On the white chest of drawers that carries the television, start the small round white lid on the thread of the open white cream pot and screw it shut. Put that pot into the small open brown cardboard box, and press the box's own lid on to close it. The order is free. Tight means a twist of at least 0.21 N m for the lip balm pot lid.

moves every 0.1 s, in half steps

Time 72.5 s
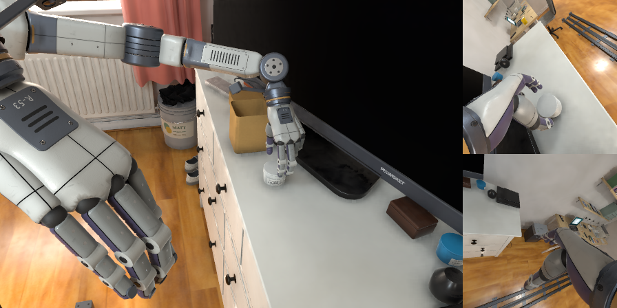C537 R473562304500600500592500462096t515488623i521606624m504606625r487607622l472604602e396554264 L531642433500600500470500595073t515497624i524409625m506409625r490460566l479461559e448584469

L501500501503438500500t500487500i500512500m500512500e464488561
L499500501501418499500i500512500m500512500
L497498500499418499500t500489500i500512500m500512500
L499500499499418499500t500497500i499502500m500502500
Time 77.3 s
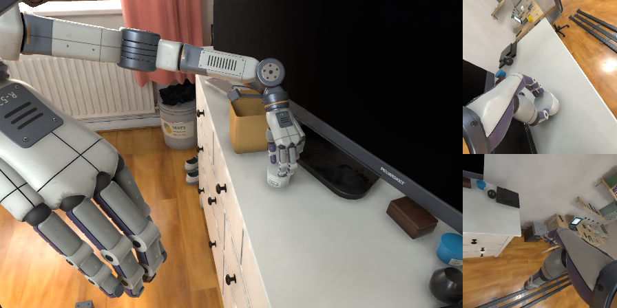C537 R471561304501600500592499462096t515488623i521606624m504606625r487607622l472604602e396554264 L533645433503600497471503596038t516476624i524423626m506424625r490459566l478461560e448586467

L491566503508552509500t497500500i501498500m501498501
Lt499497500i500503500m501503500r500500499l501500499
L491564508t501492499i500505499m500505499r500500497l501500497
Lt502487498i500508500m500508499
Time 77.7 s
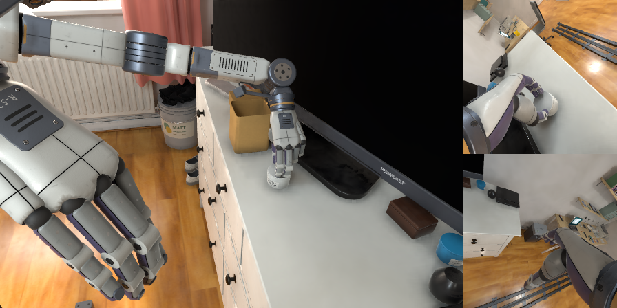C537 R471561303501600500592499462096t515488623i521606624m504606625r487607622l472604602e396554264 L532645432502600497486503599038t514477624i523423625m506425624r490460565l479461558e454584456

Lt502483496i500509499m500509498r500500497l501500497
L497550508512502508500t502485497m500507499l501500499
L501526504514500509500t502494499i501507500m500499500r500500501l500500501
L504506504515496508500t502504501i501505501m500493502r500500502
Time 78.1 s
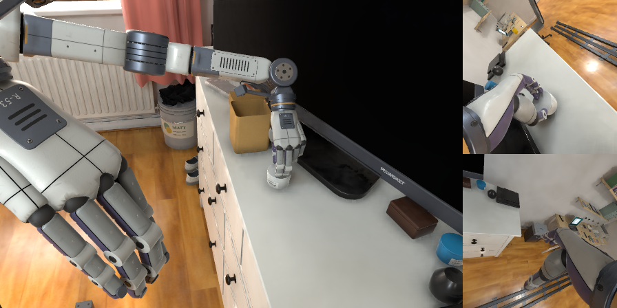C537 R472561304500600500592500462096t515488623i521606624m504606625r487607622l472604602e396554264 L532645432499600500485500599033t513474623i523422625m506431623r490460563l479461557e454584455

L504490504511492506500t502508501i501503501m501492502l500500502
L503482506508484503500t502509501i500503500r500500502
L499476501504472499500t501505500i500501500l500500501
L497476500503470497500l500500501
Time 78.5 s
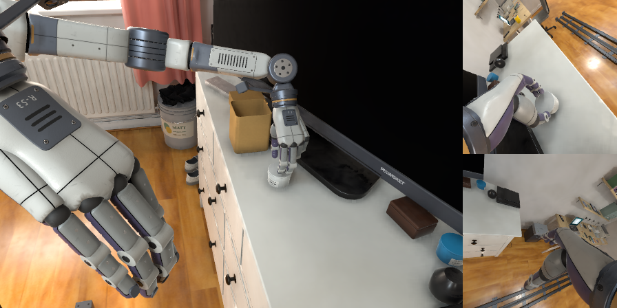C537 R473562304500600500592500462096t515488623i521606624m504606625r487607622l472604602e396554264 L533642433497600505472495596042t515482624i523425625m507424625r490460566l479461559e452583462

hold
hold
hold
L501504499500500500500
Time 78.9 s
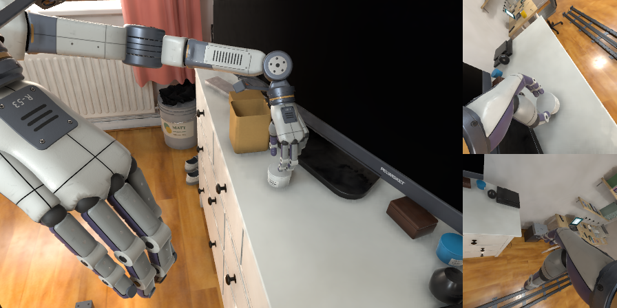C537 R473562304500600500592500462096t515488623i521606624m504606625r487607622l472604602e396554264 L533641433497600505467495594042t515482624i523425625m507424625r490460566l479461559e450583466

hold
hold
L499500501
hold
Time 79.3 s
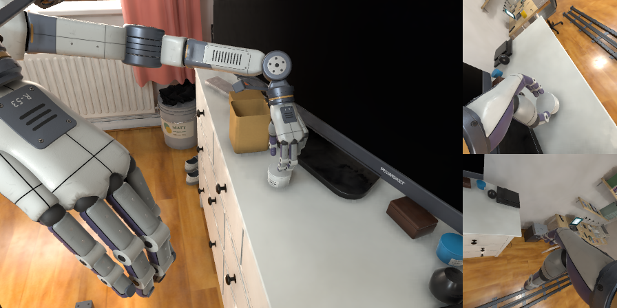C537 R473561304500600500592500462096t515488623i521606624m504606625r487607622l472604602e396554264 L532640433497600505467495594042t515482624i523425625m507424625r490460566l479461559e449583466

hold
hold
hold
hold
L500500503496470496500
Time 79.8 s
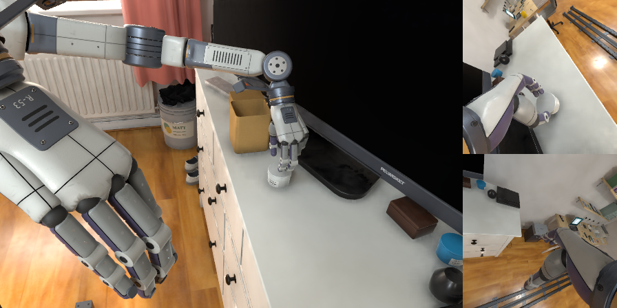C537 R473562304500600500592500462096t515488623i521606624m504606625r487607622l472604602e396554264 L532641433497600505467495594042t515482624i523425625m507424625r490460566l479461559e449583466

L500500503492440494500t500494500i500503500m499503500r500500499e453500573
L498500504493420493500t500498500i500502500r500500501
L497500500495418494500t500492499i500504499m500505499r500500499l500500499
L497502497497418497500t499501500i501500500m500501500r500500501l500499500
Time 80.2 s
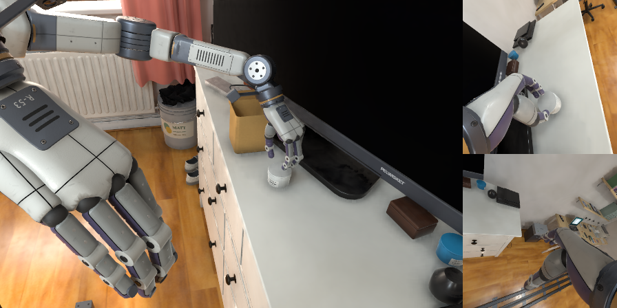C537 R473562304500600500592500462096t515488623i521606624m504606625r487607622l472604602e396554264 L533641433500600501430499571036t516478624i523428625m506428625r490460566l479461559e441582479

L502506493497416500500i500499500m500499500
L506510492499416501500l500500501e491518503
L507512490499416499500e496546484
L506516495500416500500e502552473
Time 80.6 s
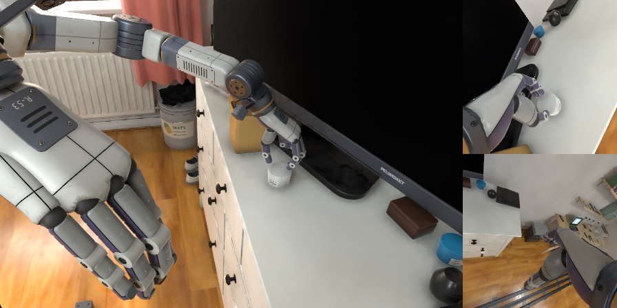C537 R473562304500600500592500462096t515488623i521606624m504606625r487607622l472604602e396554264 L533642432500600500403500525038t515479624i523427625m506427625r490460567l478461560e439585481

L506516497500430500500
L504520499500458500500
L501528499
L500538500
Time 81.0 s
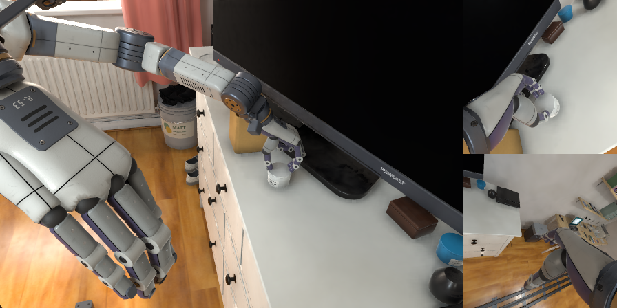C537 R473562304500600500592500462096t515488623i521606624m504606625r487607622l472604602e396554264 L534645431501600499400501494038t514480624i523427625m506427625r490460567l478461560e440590477

L499544501501500501500
L499546501t501495500i500502500m500502500r500500499l501500499
Lt502491499i500504499m500504499r500500497l501500497
Lt502486498i500507499m500507499
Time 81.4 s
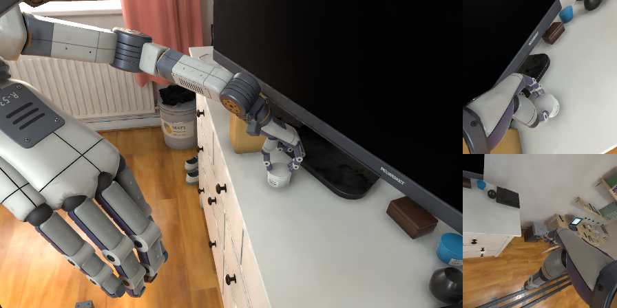C537 R471561304501600500592499462096t515488623i521606624m504606625r487607622l472604602e396554264 L534645431502600499400502493038t514480623i523426625m506427625r490460566l479461559e440590476

Lr500500497l501500497
L500544503503502503500t502487499r500500497l501500497
L503550503503522503500t502489499i500505500m501500500r500500497
L503554503503546503500t502492500i500504500m500498501r500500497l500500498
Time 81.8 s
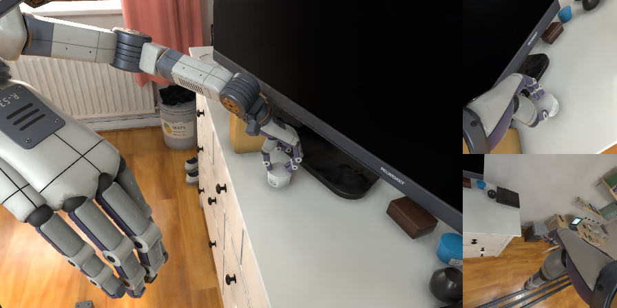C537 R471561304501600500592500462096t515488623i521606624m504606625r487607622l472604602e396554264 L533645431501600499400501494032t514478623i524428625m506433624r490460562l479461555e440590476

L504558504503566503500t502495500i500501500m500497501r500500497l500500498
L503560506503574503500t500497500m500497501r500499498l500499498
L504562507504578502500i500499501m500497501l500499500
L503564509504578502500t496500501i501499501m500497501r499498501
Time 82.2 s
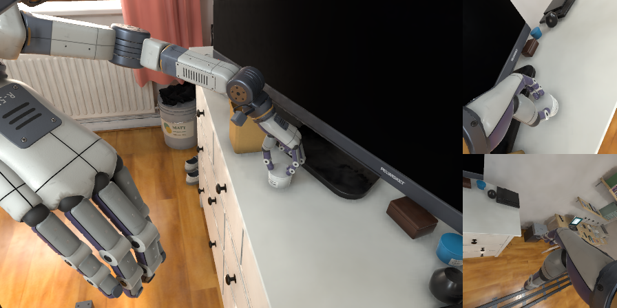C537 R471561304501600500592499462096t515488623i521606624m504606625r487607622l472604602e396554264 L534645430501600499408501540031t520476623i523429624m506431624r491460559l479460553e440589478

L503564509504578502500t495501501m500497501r499499502l500500502
L500566508503578503500t495502501r500500503l500500502
L500566508504580504500t495503501i501500500l500500503
L500566508506582503500m500498500r500501502
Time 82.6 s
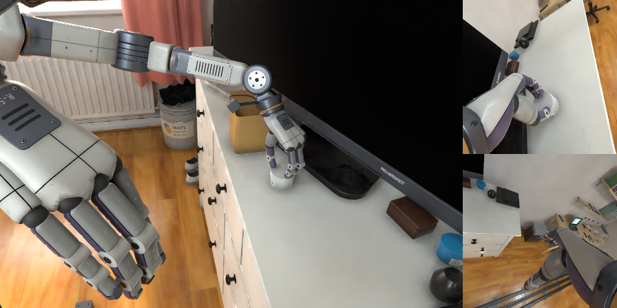C537 R471561303501600500592499462096t515488623i521606624m504606625r487607622l472604602e396554264 L534645430502600498433503574031t520474623i523427625m506429625r490459561l479460555e444590471

L500566508506582503500t495505502r500500502l500501502
L500564508506580503500t494502502i500503501m500500501
L497564508506560503500t495499501i500505500m500502500r500499499l500500499
L497564508506536503500t494499501i500506500m500503500r500500497l501499498
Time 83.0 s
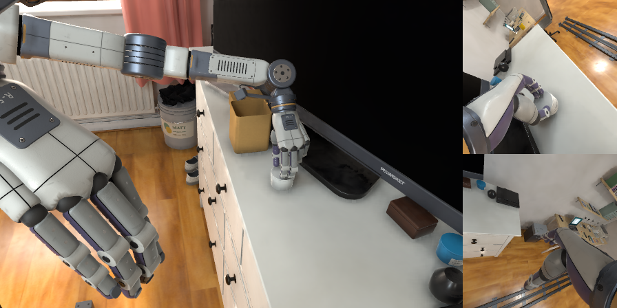C537 R471561303501600500592499462096t515488623i521606624m504606625r487607622l472604602e396554264 L534645430502600498480503598030t521472623i523425625m506429625r490459563l478461557e455585453

L495564510506516503500t494500501i501505500m500501500
Lt494502501i501505500r500500497l501499498
L497562511t494503501i501504500m500499500l500500498
Lt494504501r500499499l500500499
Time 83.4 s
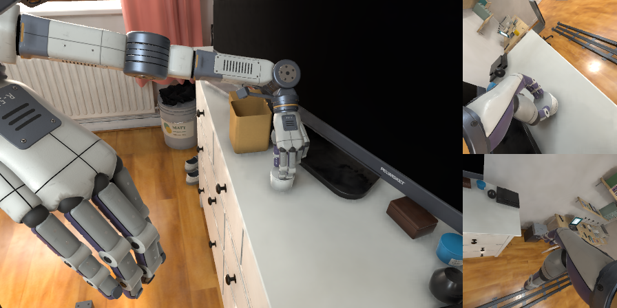C537 R471561303501600500592499462096t515488623i521606624m504606625r487607622l472604602e396554264 L534645430502600498486503599030t521472622i522425625m506430624r490459560l479460555e457583448

Li501503501m500498501r500500501l500500501
L500550511507504505500t495505502m500498501e505500473
L501526510510504507500t495506502i501501501m500497501r500500502l500500502e502498490
L503506509t495509502i502500501m500496501r500500502l501502503
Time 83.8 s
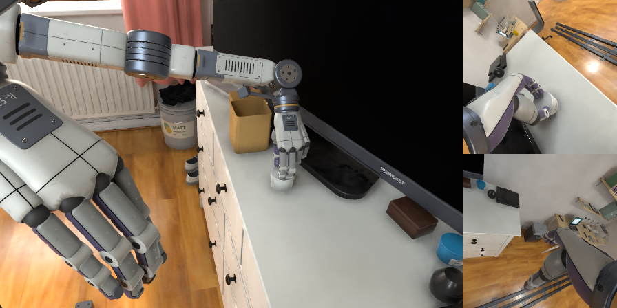C537 R471561303501600500592499462096t515488623i521606624m504606625r487607622l472604602e396554264 L534645430500600499487501599030t519473623i522426625m506430624r490459561l479460555e458581446

L504492510m500495501l500501504
L501482507504500502500t498505500i501500500r500500502l500501503
L499476501t499502500m500497500r499500502
L496476496m500499500
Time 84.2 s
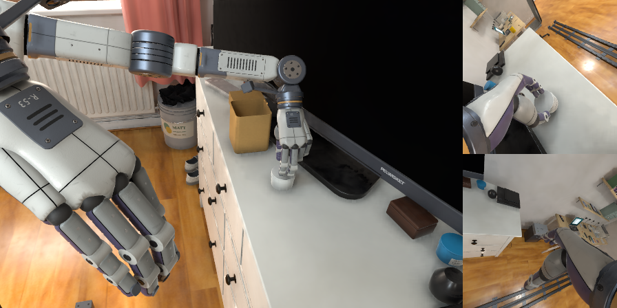C537 R473562305500600500592500462096t515488623i521606624m504606625r487607622l472604602e396554264 L535642432498600502487498599042t515481624i524425625m506425625r490459564l478461559e456582451

Lr500500502
hold
hold
Lr500501501
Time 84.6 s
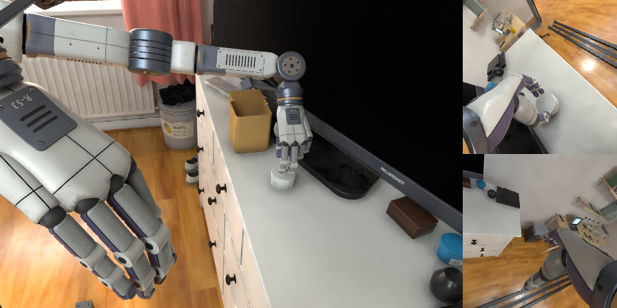C537 R473562304500600500592500462096t515488623i521606624m504606625r487607622l472604602e396554264 L534640431498600502487497599042t515482624i524425625m506424625r490459565l478461559e456582452

hold
Lt500503501i499496501m500504498
Lt500511502i497486502m499517489
Lt500522501i495480501m499530470
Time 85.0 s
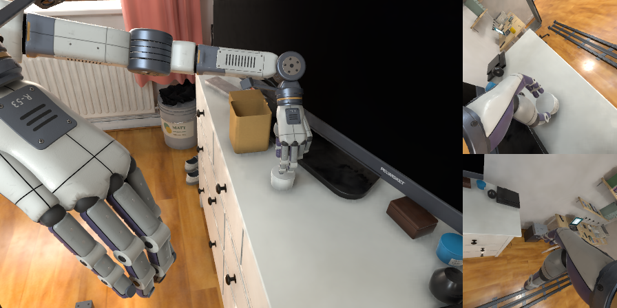C537 R473561304500600500592500462096t515488623i521606624m504606625r487607622l472604602e396554264 L534640431498600502487498599046t515486625i523420627m506430622r490460566l478461559e456582452

Lt500525498i494476498m500526459
Lt500519497i494483497m501514463
Lm501504482
Li498497499m501502493
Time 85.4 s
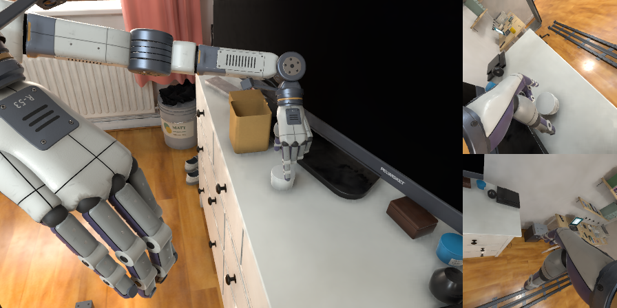C537 R473562304500600500592500462096t515488623i521606624m504606625r487607622l472604602e396554264 L534641431498600502487498599070t515511623i516396624m506457578r490460566l478461559e456582452

L500500500m500500496
Lt500496501i499504501
L501508499500494500500t500493502i499508502m500499498
L503516497499486499500t500482504i500518504m500500498r500500498l500500499
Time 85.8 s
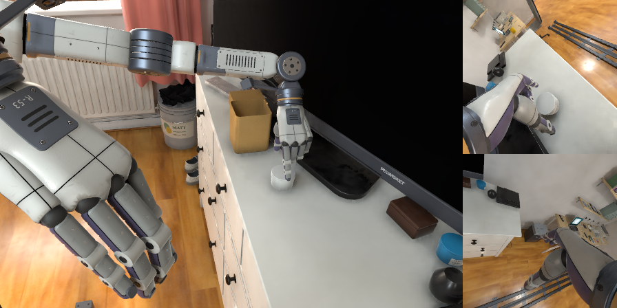C537 R473562304500600500592500462096t515488623i521606624m504606625r487607622l472604602e396554264 L535641431498600502486498599066t515508624i515399625m506457574r490460566l478461559e456582452

L504526496497476497500t500494500i500506500m500500501r499500500l501500500
L506530495497468497500t500499499m500500501r500500501
L505528493497470497500t500504498m500500501r500500501
L503524494497474497500t500499500i500501500
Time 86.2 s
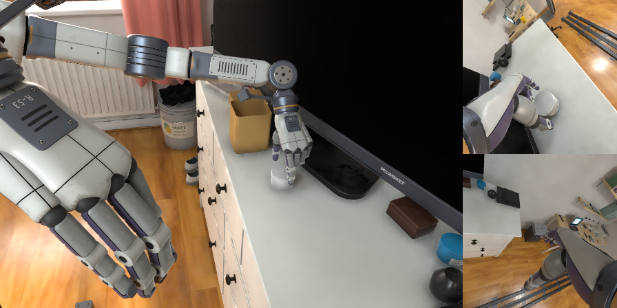C537 R473562304500600500592500462096t515488623i521606624m504606625r487607622l472604602e396554264 L535645430499600501471499596055t515501625i515407626m506457575r490460566l479461559e452588459

L502514496497484497500t500483501i501517501m500500497r500500498l500499498
Lt500499500i500499500m500500499r500499500l500499500
Li500495499r500500501l500500501
Lm500500502r500500501
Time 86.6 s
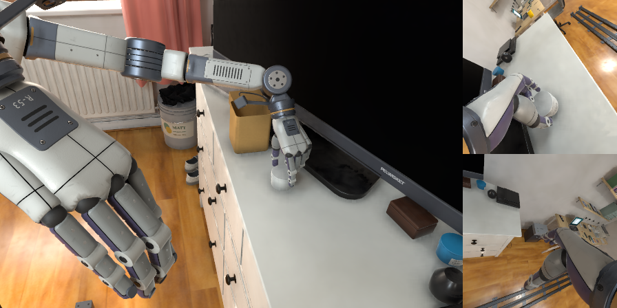C537 R473562304500600500592500462096t515488623i521606624m504606625r487607622l472604602e396554264 L536648429500600500462500593049t515497625i515409626m506457573r490459566l479461559e450590461

Lm500500501
Lt500491500i500511500
Lt500489500i500513500
Lt500490500i500512500
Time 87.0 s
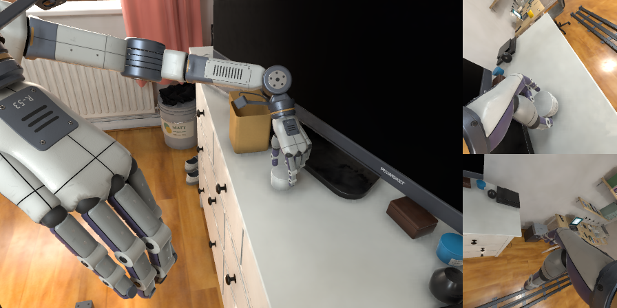C537 R473562304500600500592500462096t515488623i521606624m504606625r487607622l472604602e396554264 L536648429500600500462501593043t515493625i515415625m506457574r490460566l479461560e450590461

Lt500491500i500512500
Lt500502499i500505500
Lt500495500i501506500m500500499r500500499l500500499
Lt501487499i502512499m500500497r500500497l500500497
